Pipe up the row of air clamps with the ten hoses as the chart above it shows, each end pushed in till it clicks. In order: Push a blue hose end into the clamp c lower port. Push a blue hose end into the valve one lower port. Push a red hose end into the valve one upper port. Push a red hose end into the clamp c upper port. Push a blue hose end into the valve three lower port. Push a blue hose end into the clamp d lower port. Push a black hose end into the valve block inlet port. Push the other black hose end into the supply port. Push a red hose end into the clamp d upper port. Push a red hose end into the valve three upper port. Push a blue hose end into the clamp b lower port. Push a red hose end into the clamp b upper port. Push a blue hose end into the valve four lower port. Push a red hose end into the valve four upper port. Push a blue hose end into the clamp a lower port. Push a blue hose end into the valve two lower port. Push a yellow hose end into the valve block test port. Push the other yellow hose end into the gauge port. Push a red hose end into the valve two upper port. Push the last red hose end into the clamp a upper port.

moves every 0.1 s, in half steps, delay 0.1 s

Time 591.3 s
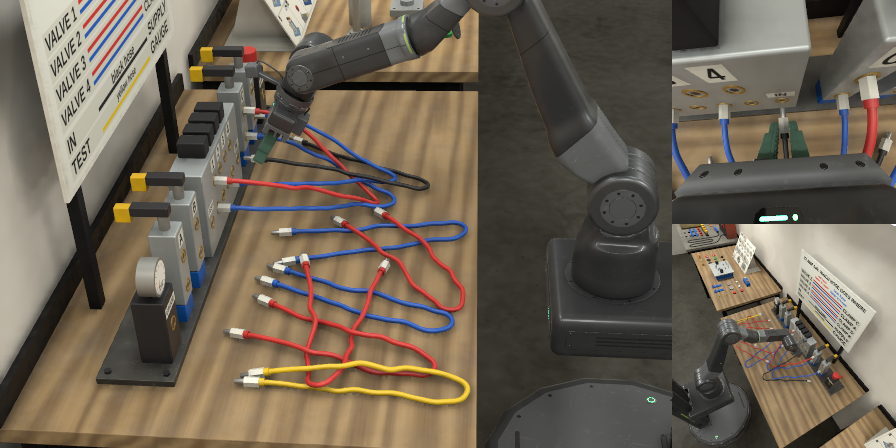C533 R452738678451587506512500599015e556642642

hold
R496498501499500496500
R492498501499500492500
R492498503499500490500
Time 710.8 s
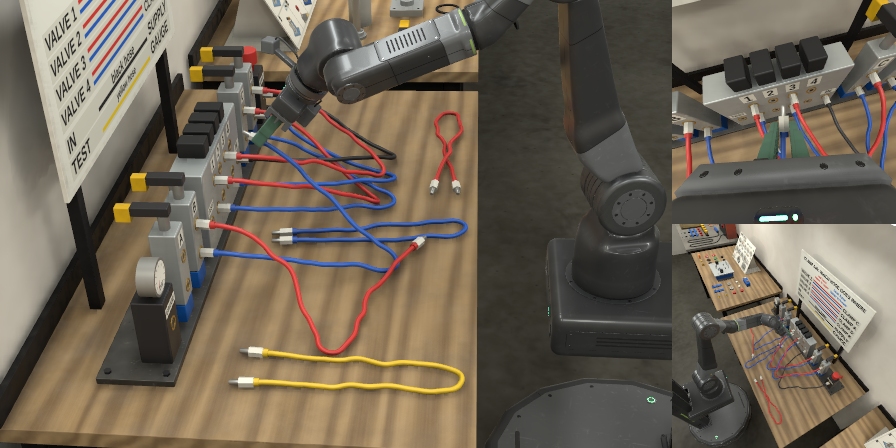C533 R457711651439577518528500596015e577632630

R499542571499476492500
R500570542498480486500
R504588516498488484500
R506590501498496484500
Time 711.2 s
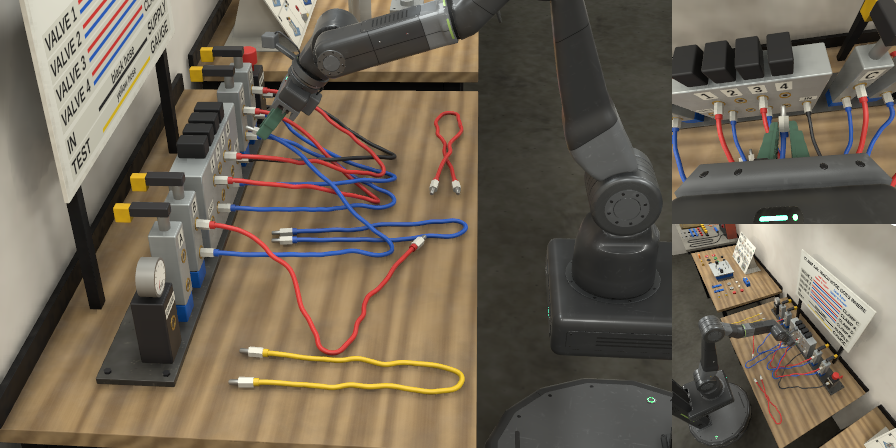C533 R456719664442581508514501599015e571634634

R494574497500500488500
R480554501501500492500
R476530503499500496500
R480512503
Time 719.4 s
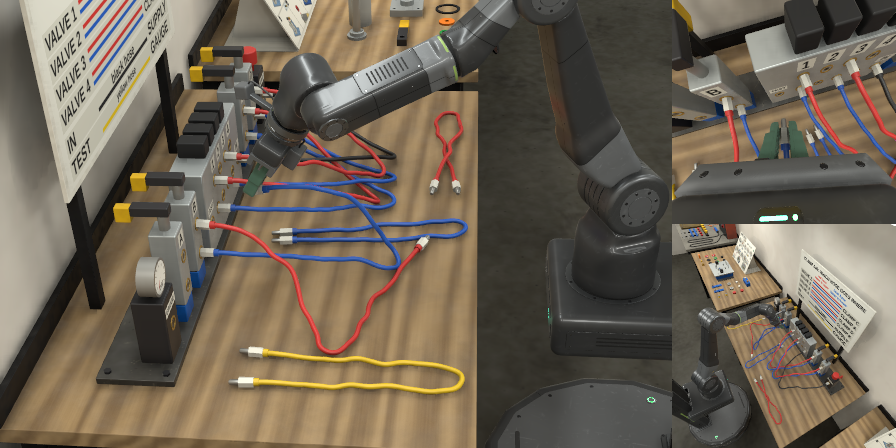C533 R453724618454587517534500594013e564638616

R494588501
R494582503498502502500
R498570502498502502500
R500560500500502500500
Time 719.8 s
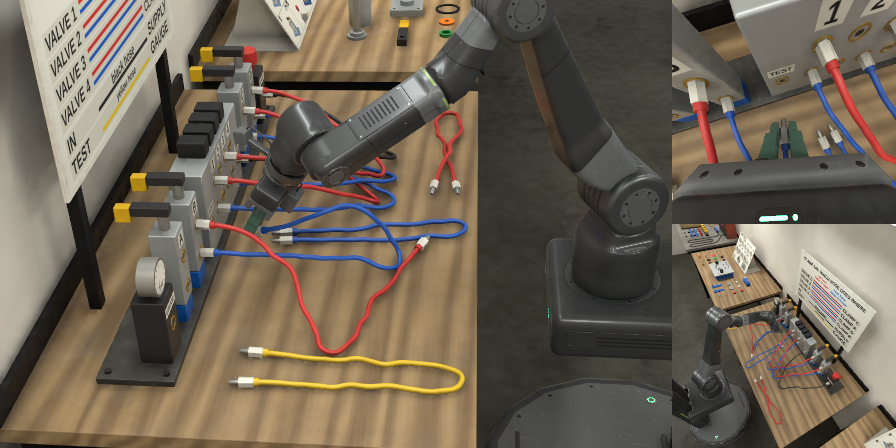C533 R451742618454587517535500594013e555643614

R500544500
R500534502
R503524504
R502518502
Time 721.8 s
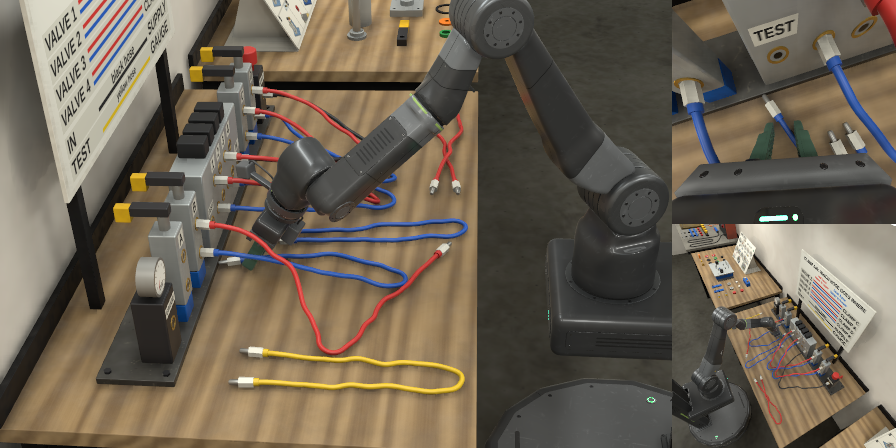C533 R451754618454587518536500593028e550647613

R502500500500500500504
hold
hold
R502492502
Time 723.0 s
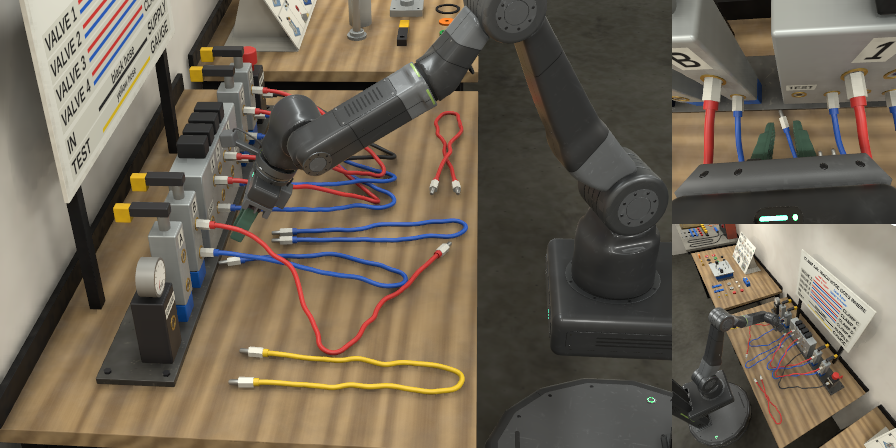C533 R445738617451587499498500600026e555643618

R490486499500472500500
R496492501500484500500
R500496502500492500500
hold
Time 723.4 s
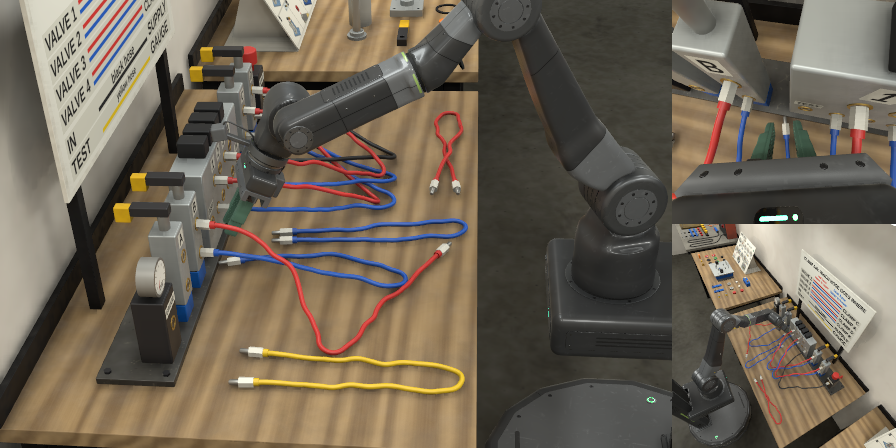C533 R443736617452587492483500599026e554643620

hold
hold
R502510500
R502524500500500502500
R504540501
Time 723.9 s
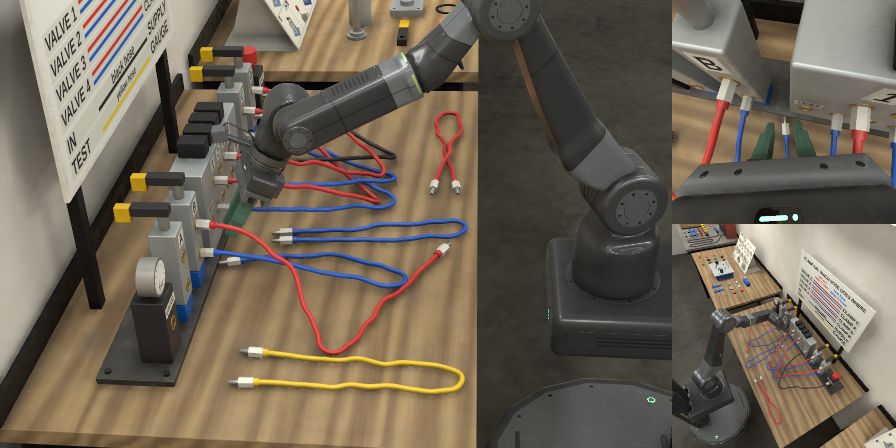C533 R443739617451587492483500599026e553643620

R506550501498500502500
R508554503499500504500
R508550503
R506536503
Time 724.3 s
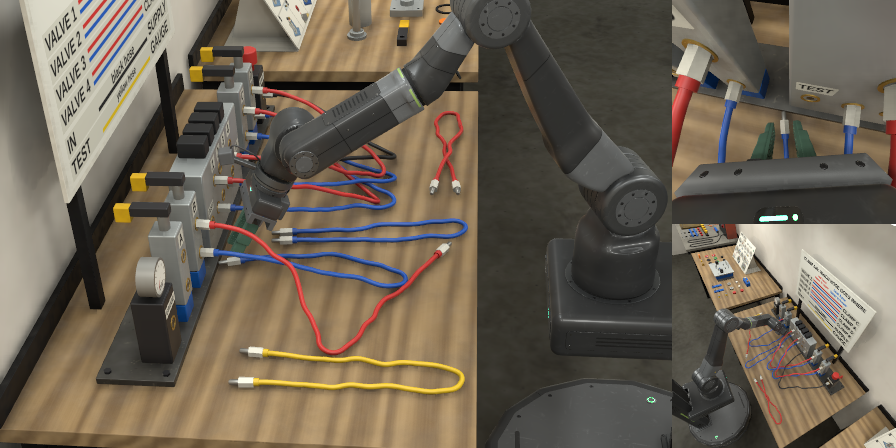C533 R444750617450586491483500599026e549646619

R504522501
R502512502
R502504502
hold
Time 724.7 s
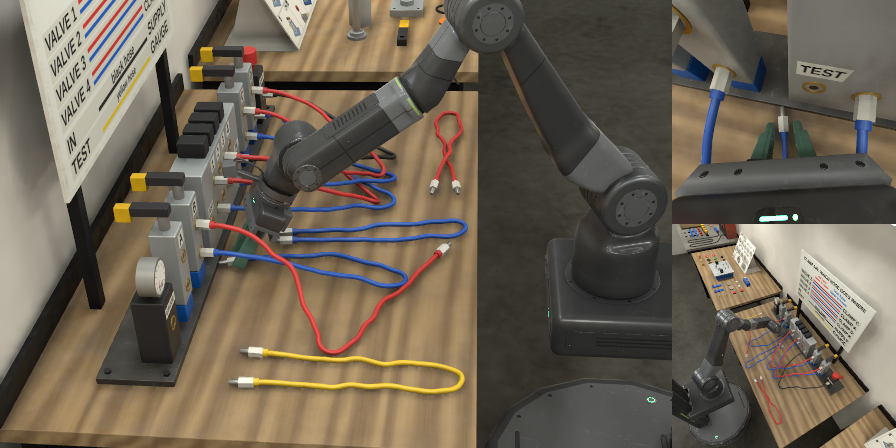C533 R445754617450586491483500599026e548647619

R502496502500500500474
R502498500
hold
hold
hold
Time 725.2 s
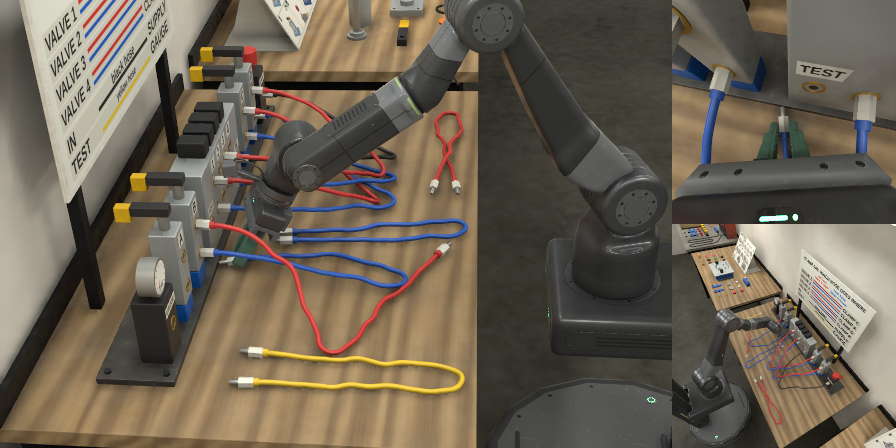C533 R445754617450586491483500599015e548647619

hold
R502496502
R502488502
R502474500
R502460500
R502452500
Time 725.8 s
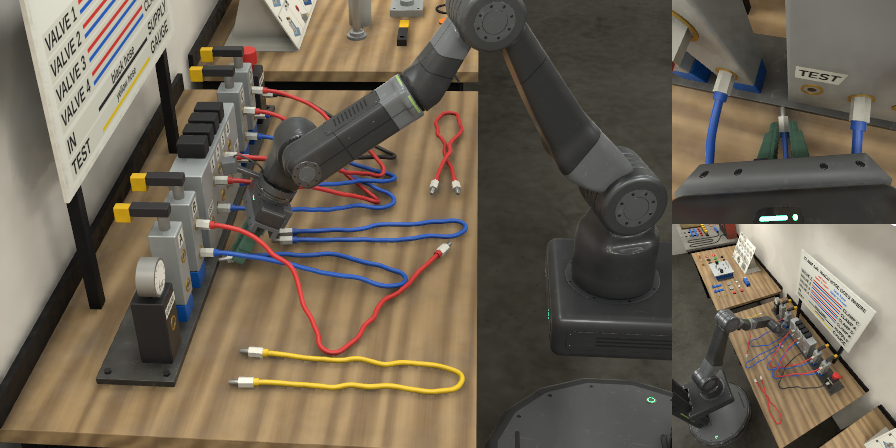C533 R445750617450586491483500599015e550645619

R502458502
R502470502
R500484502
hold
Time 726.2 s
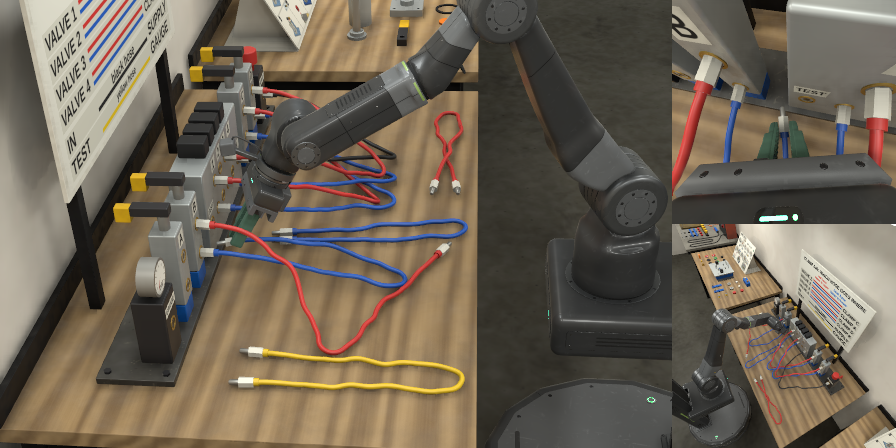C533 R445743618450586491483500599015e553644620

hold
R502498500
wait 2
R504488501500502502500
R506474503500506502500
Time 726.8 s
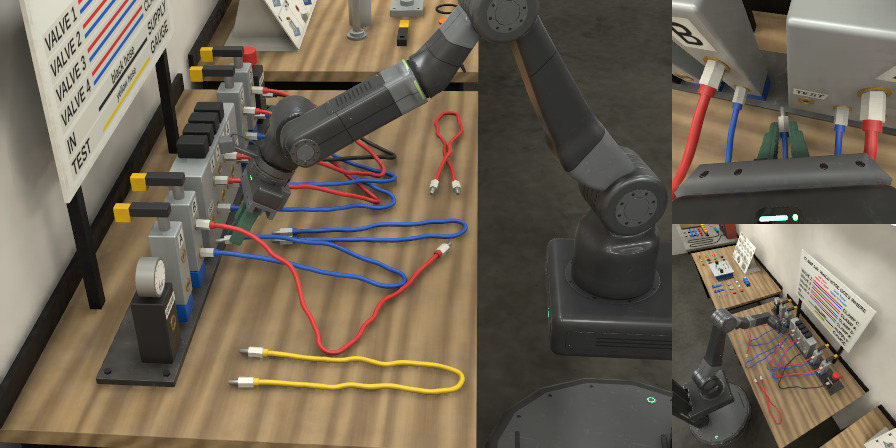C533 R445742618450586491483500599015e554643620

R510454503499508504500
R515440504499512506500
R523424509499518510500
R529414518500522512500
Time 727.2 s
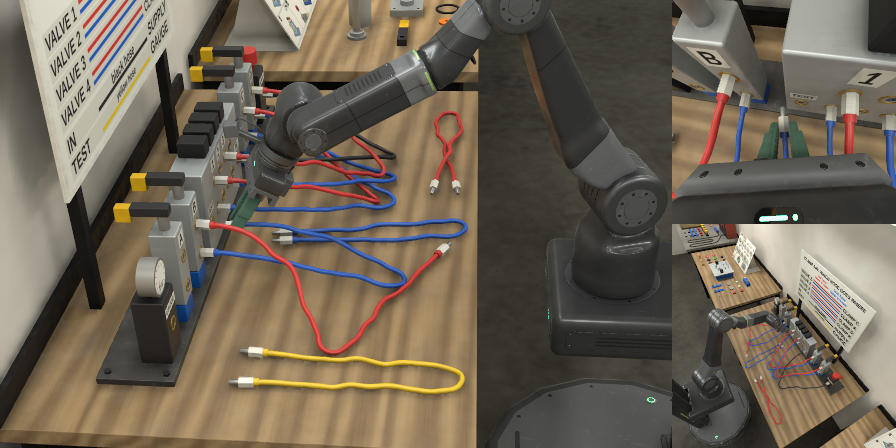C533 R447732618446584495491500600015e562638621

R534414540499524510500
R535422564501526508500
R532442588501524508500
R528462601501522506500
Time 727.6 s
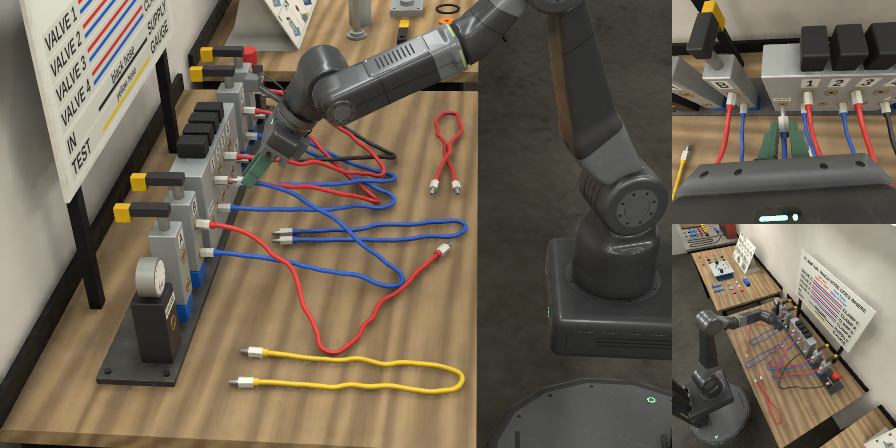C533 R453716626440580504507500600015e573633623

R524482606501518504500
R522492604502514502500
R514502601502504500500
R503514594500494498500
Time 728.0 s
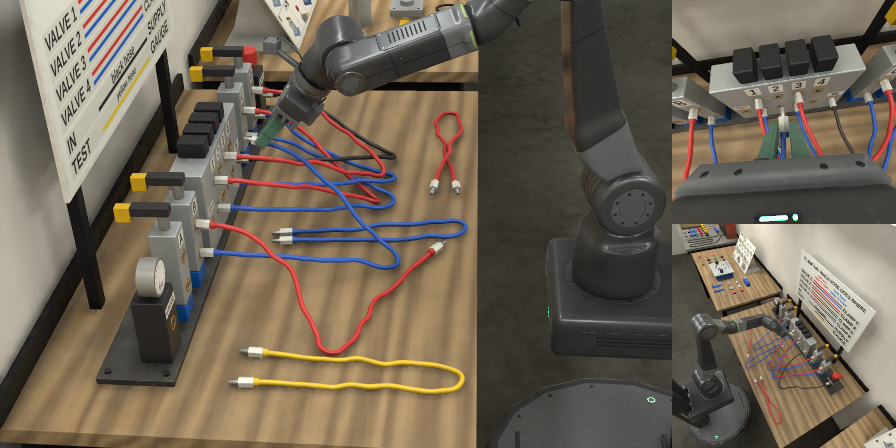C533 R458712651439578513520500598015e578631630

R496544573499488492500
R494572547498488488500
R499590522498492486500
R501590508500498486500
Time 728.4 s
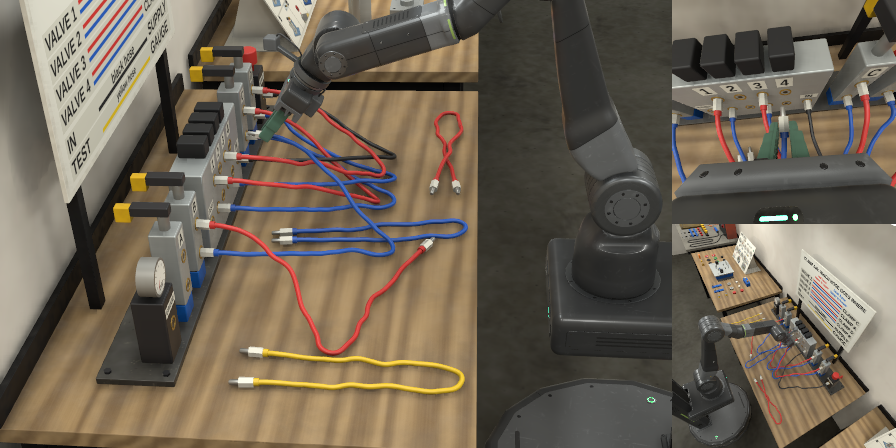C533 R457723665443582507513500599015e568635635

R490572503501500490500
R476550503499500494500
R473528506499500496500
R478514503
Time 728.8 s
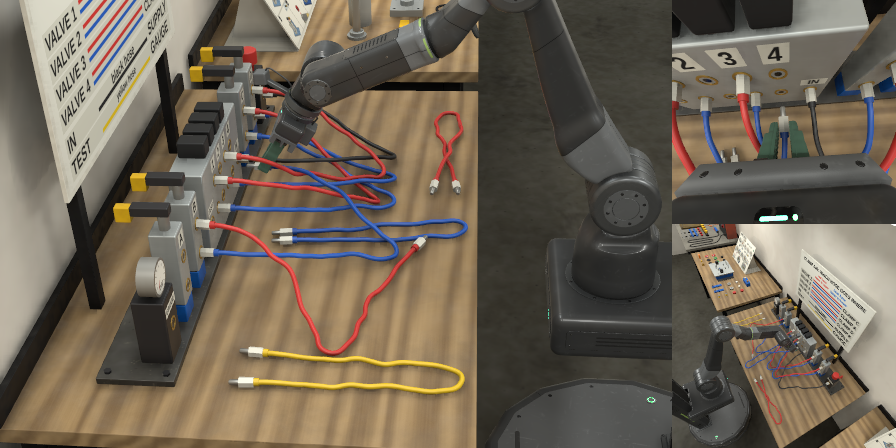C533 R453737666449586507512500599015e558640636

R488502500
R496500499
hold
hold
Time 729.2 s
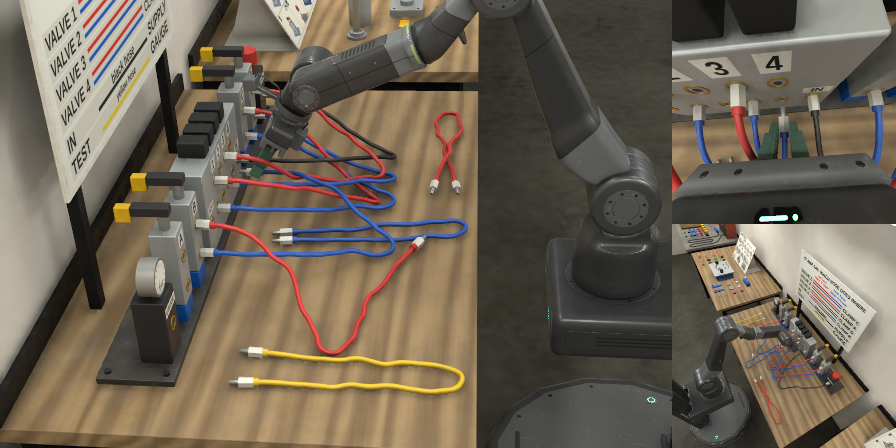C533 R451738666449586507512499599015e557641637

R500498500
hold
hold
hold
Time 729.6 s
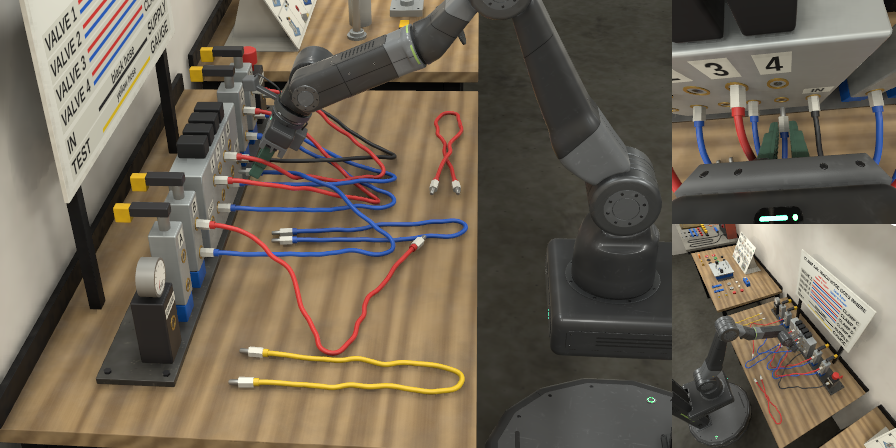C533 R451738666449586507512499599015e556641637

R500496500
R498494500498500498500
R496494499497500496500
R494496499499500496500
R494498499
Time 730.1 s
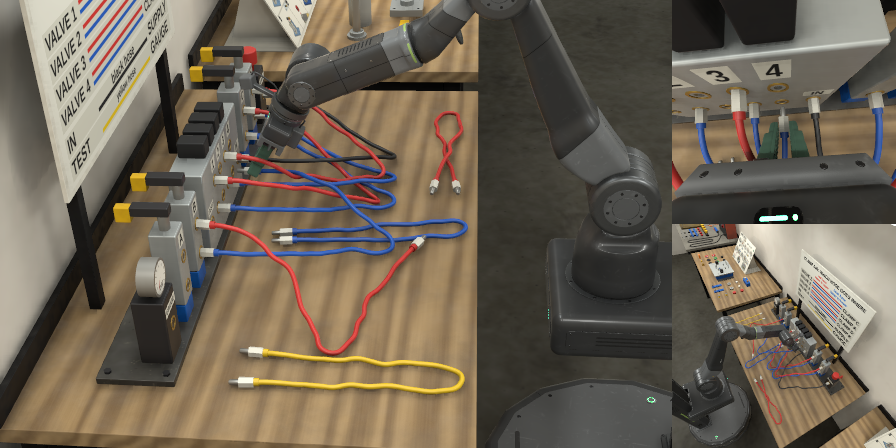C533 R450738666451587506512500599015e556641637

R492500499
R490500499
R490500501
R494500501
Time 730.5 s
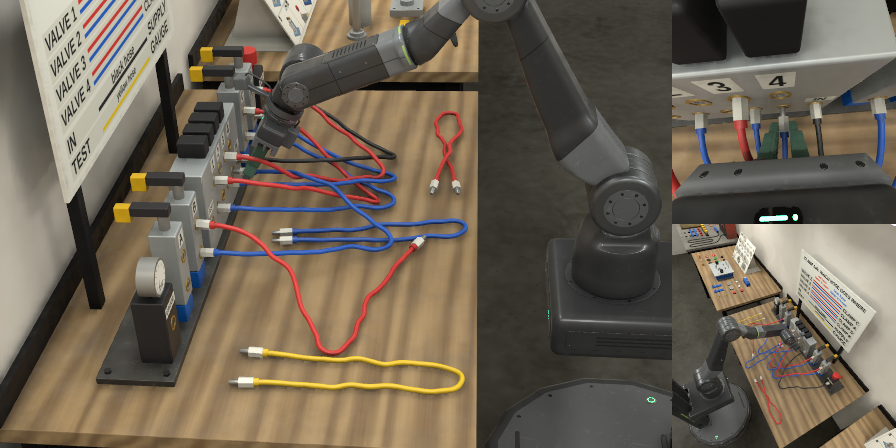C533 R448738666451587506512500599015e554643637

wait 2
R502500500
R502500502
hold
R498500502
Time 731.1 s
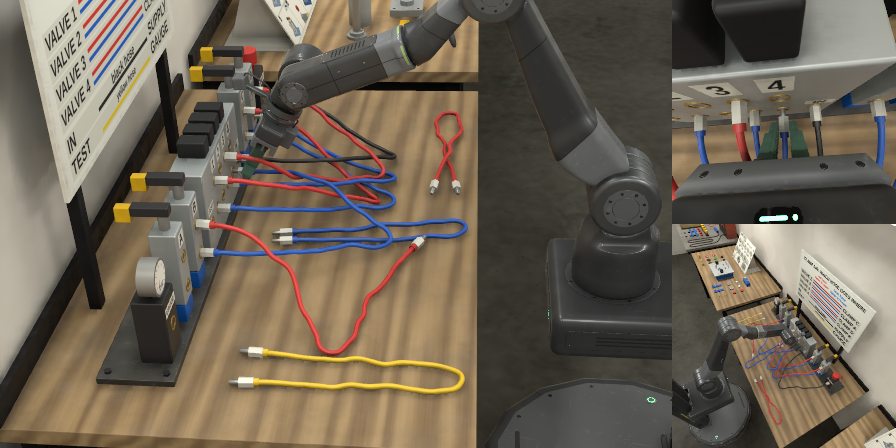C533 R447738666451587506512500599015e554643637

R496500501
R496500501
R496500501
hold
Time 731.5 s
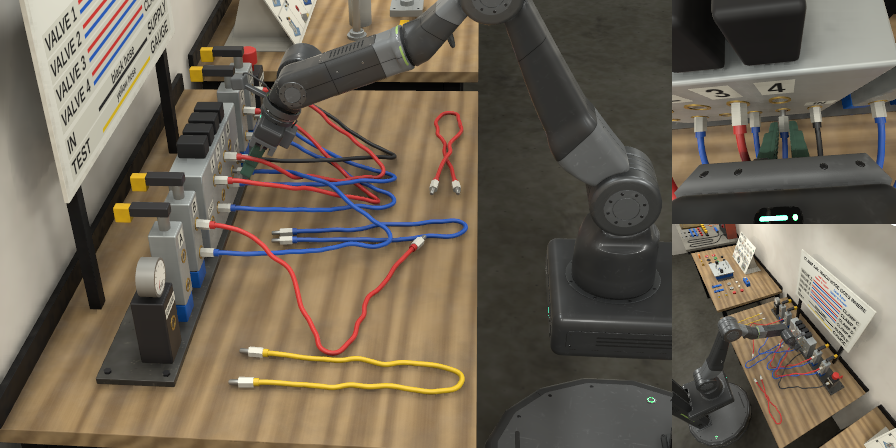C533 R447738666451587506512500599015e553643637

hold
R496500501
R492498501
R486498502
R480500501
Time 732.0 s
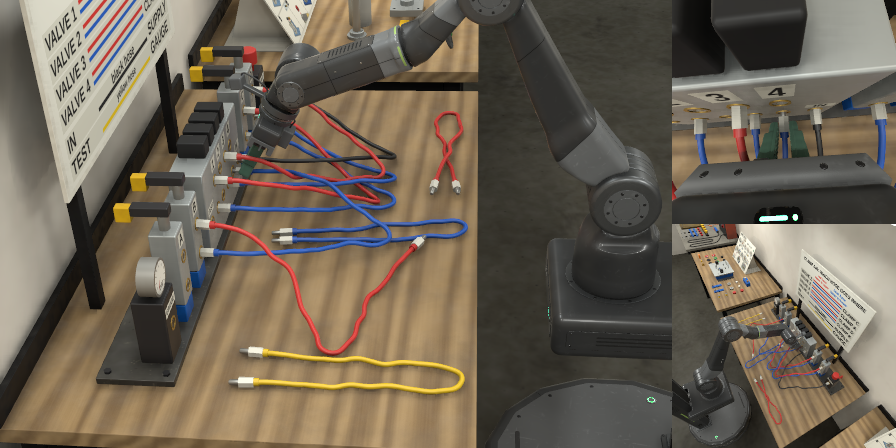C533 R446738666452587506512500599015e552644637

R478500503
R476500503
hold
R486498502
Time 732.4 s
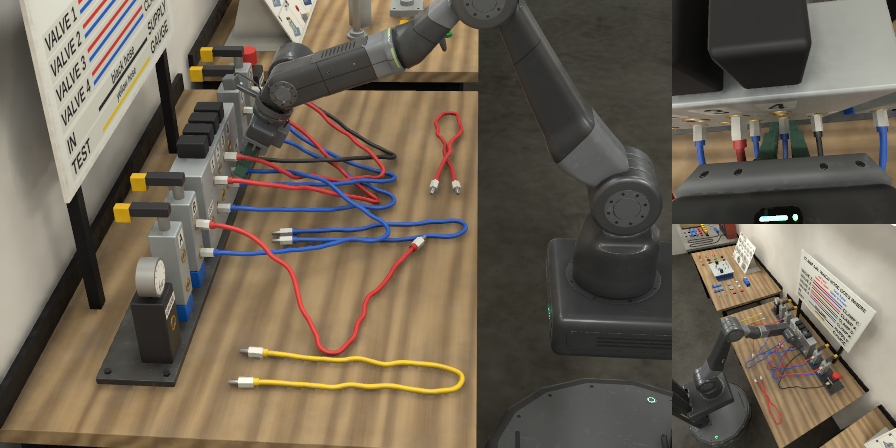C533 R444738667453588506512500599015e550645637

R488498502
hold
R490498501
R496498501
R504498497
R506498497
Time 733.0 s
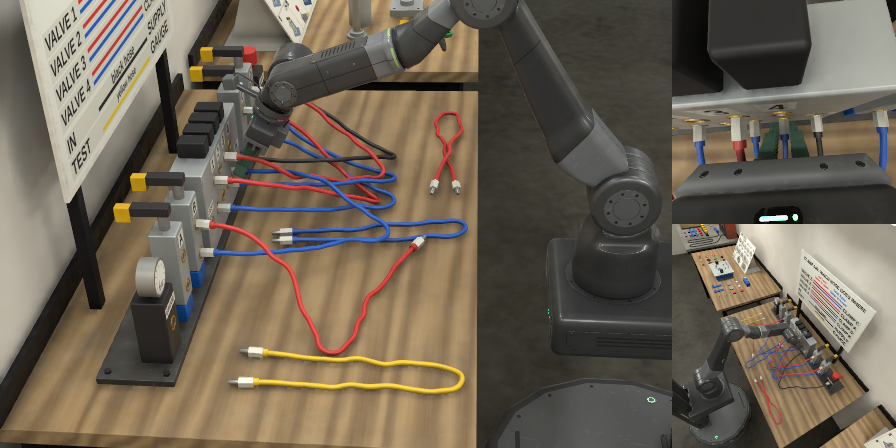C533 R444738667452587506512500599015e551645637

R506498497500500500514
R506498497500500500510
hold
hold
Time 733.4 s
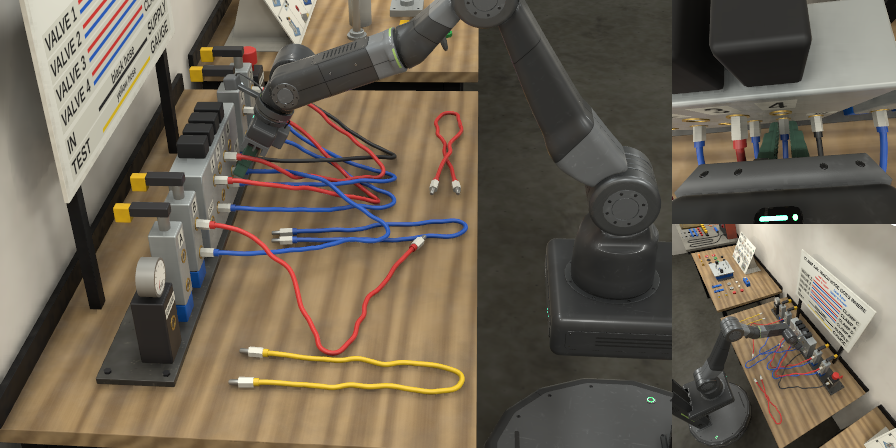C533 R444738667451587507513500599014e551644637

hold
hold
R502496500
R506486499
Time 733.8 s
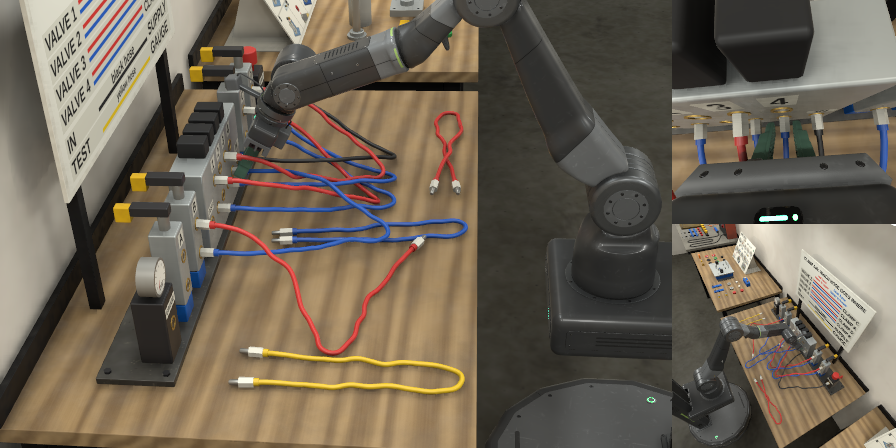C533 R444738666451587506513500599024e551644637

R514472498
R526454497500502500500
R535438491500506500504
R548428481500522500500
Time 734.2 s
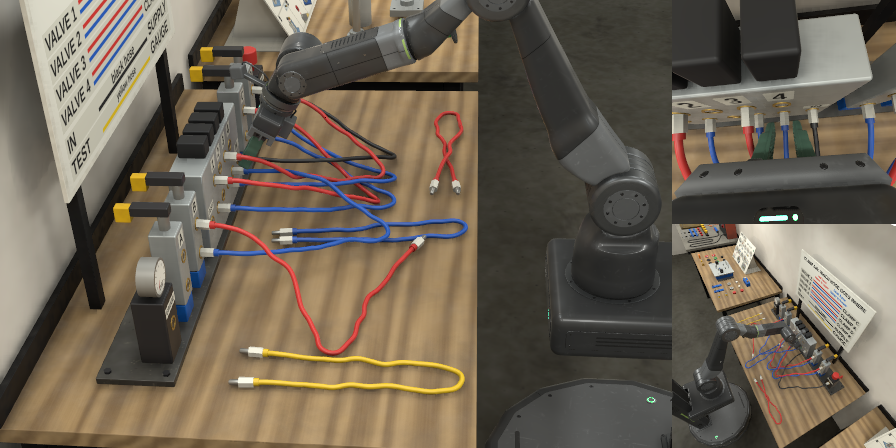C533 R449729666451587507514500599024e558640636

R560426470500540500500
R577442455500556500500
R590464448500566500504
R593484443500572500504
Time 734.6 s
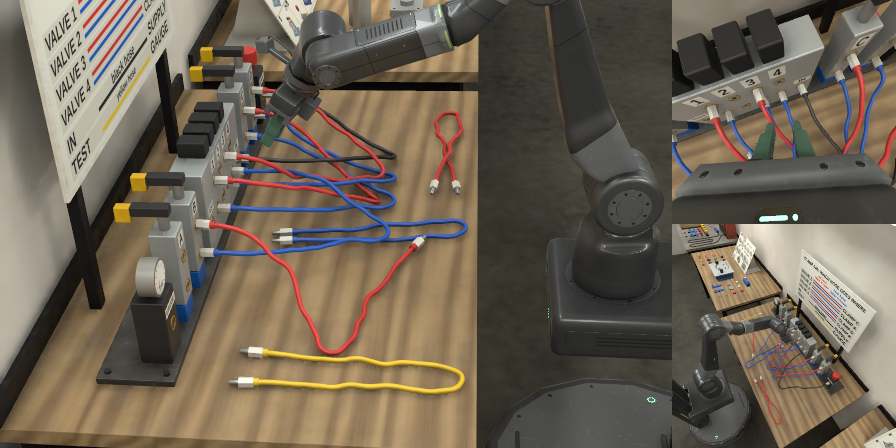C533 R465717657457587525550500586024e574633629

R593494443500574500504
R597502444498576500500
R601504444498576500497
R601502444500574498500
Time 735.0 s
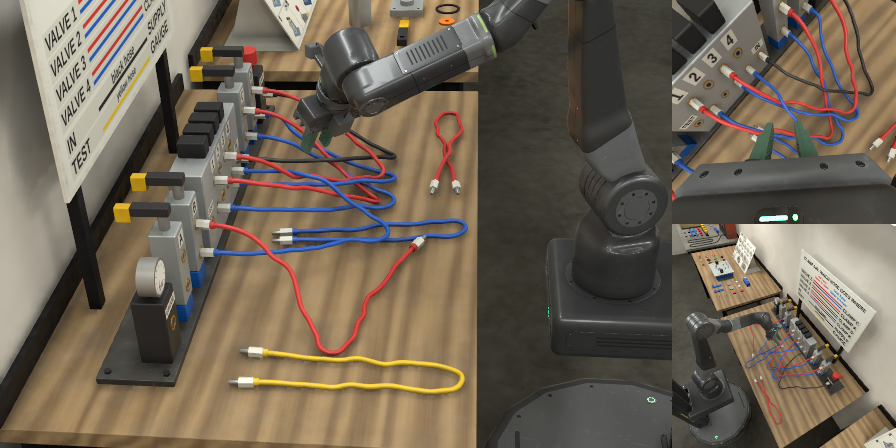C533 R485717645476587543588501547028e584630624

R597502442500574498507
R597516440498574498500
R597530439498572498500
R587550444498566498500
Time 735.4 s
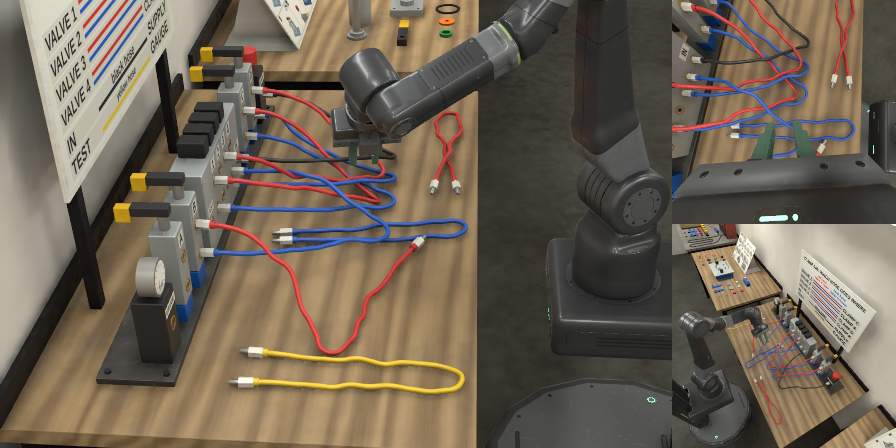C533 R503718635498587549600501502025e586630621

R576564449499558496500
R559566460499544496500
R544558470498530498500
R530542480498520498500
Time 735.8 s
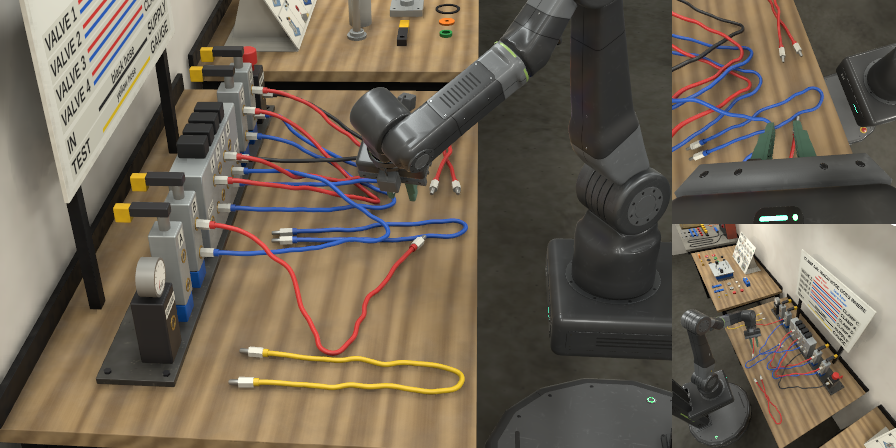C533 R519732625518587546593501463025e583631616

R518526485498512500500
R509514493498506500500
hold
hold
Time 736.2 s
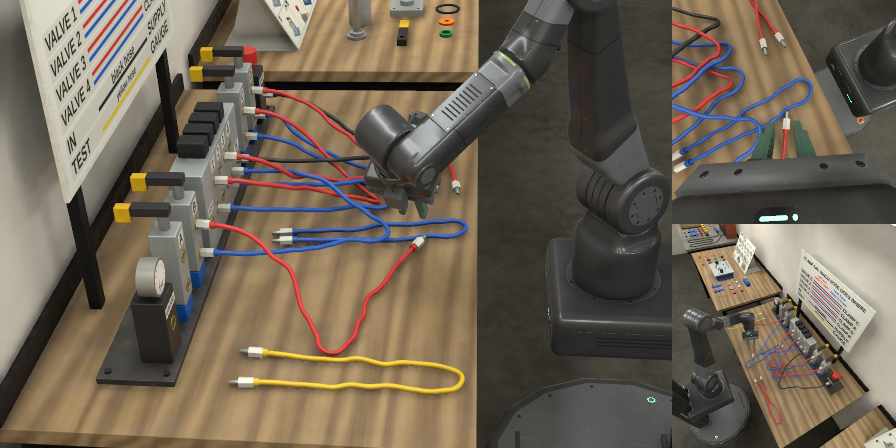C533 R521736623520587545591500458025e581632615

hold
hold
R502510502500506500496
R503522504502514498500
R503538504502518498500
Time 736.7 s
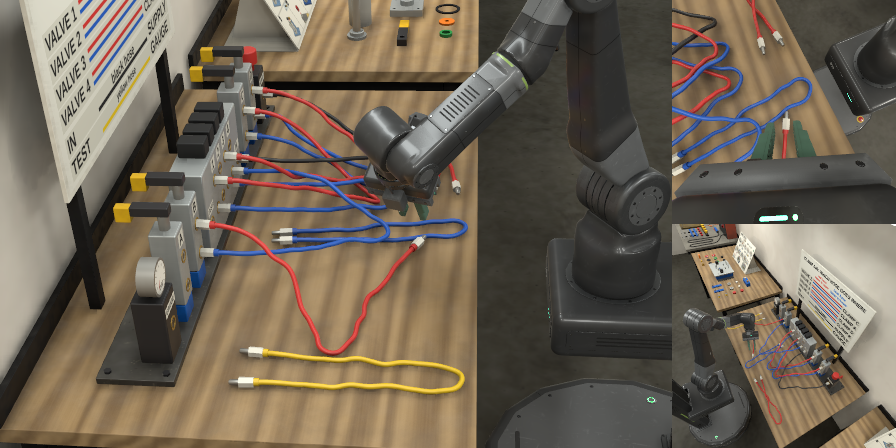C533 R521738623523587544588500453022e579632614

R503548504502520498500
R504546503502514500500
R504540503502508500500
R504532501
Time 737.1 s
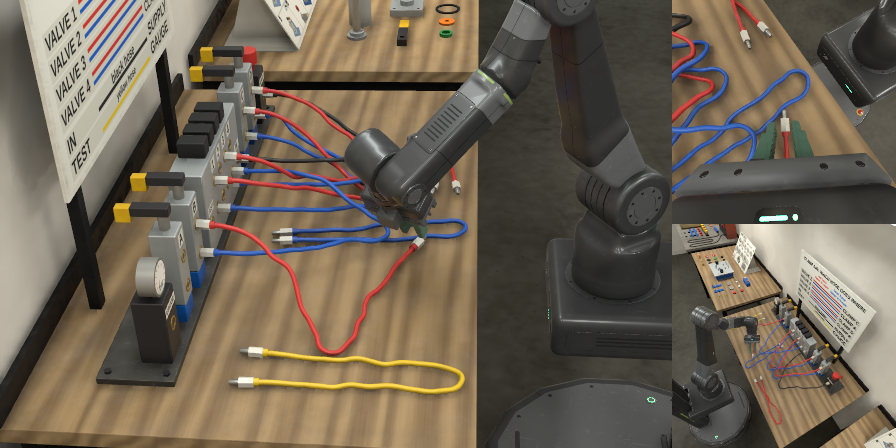C533 R522748624529586543583500444021e571636611

R502528500
R502524500
R502520502
hold
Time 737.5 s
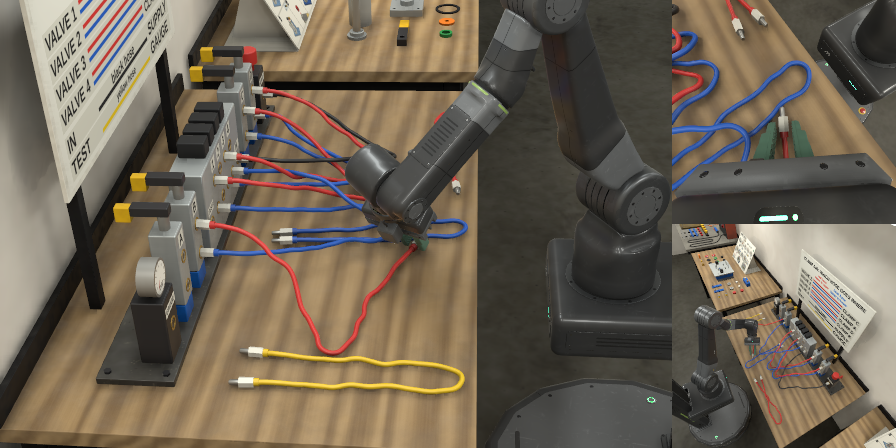C533 R522754623529586543583500444021e568637610

R500502502
hold
R502500502500500500478
hold
hold
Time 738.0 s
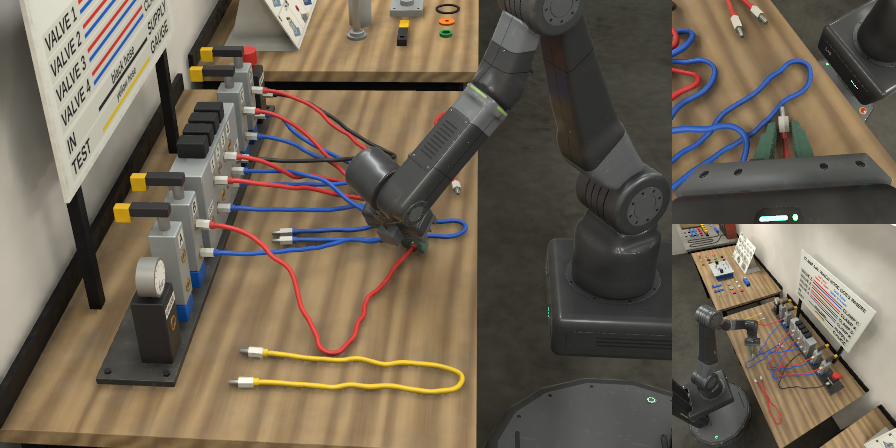C533 R522754624529586543583500444015e567637610

hold
R500498500
hold
R500492502
R502482502
R502468502
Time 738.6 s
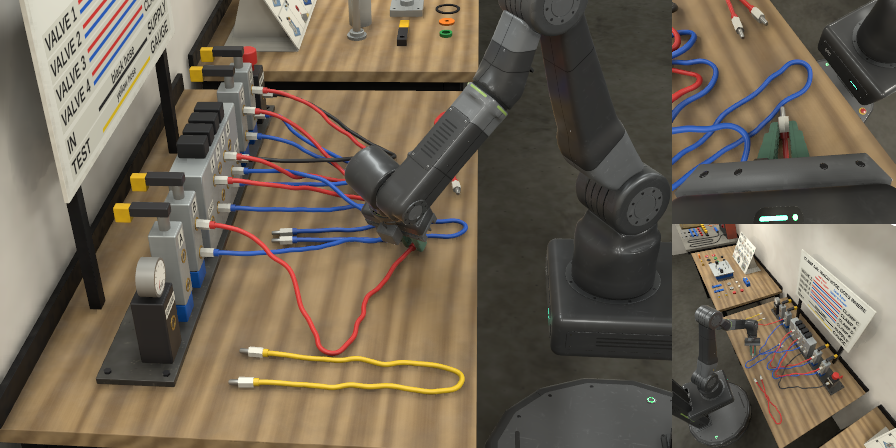C533 R522752624529586543583500444014e568637610

R502456502
R502456502
R502466500
R502480500
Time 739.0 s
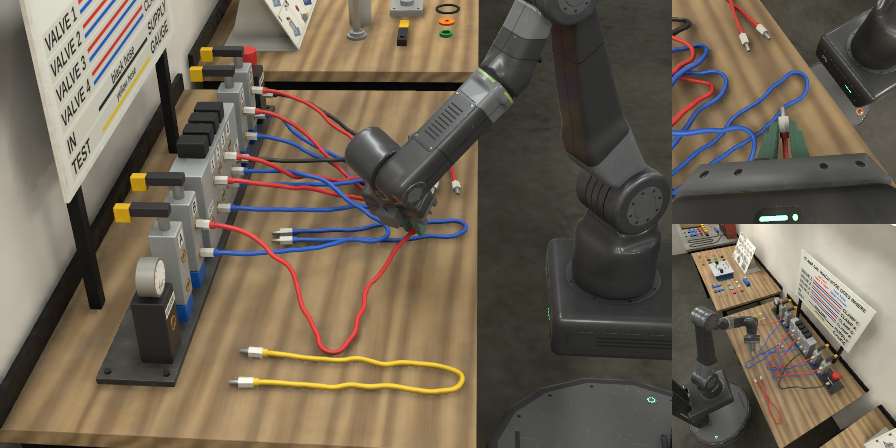C533 R522744624529586542583500444014e574634613

R502490500
R500494502
hold
hold
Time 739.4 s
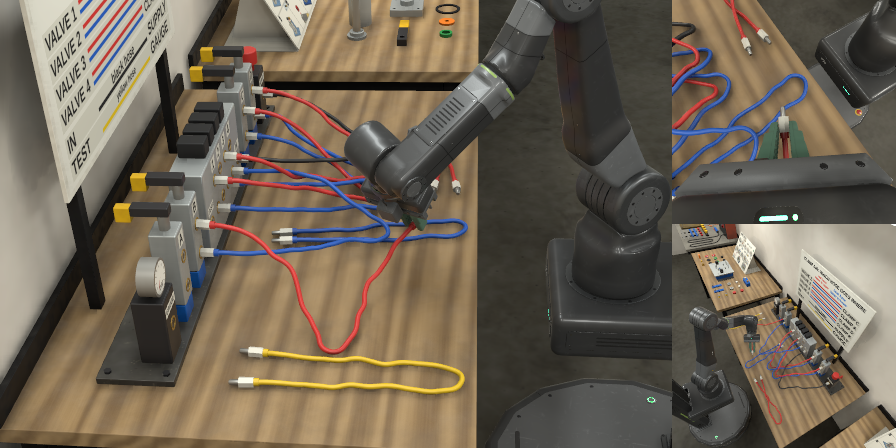C533 R522743624529586543583500444014e574634613

R502500500
hold
R501496504500496500500
R500492512500490500500
R497484523500482500500
R494472533502472500500
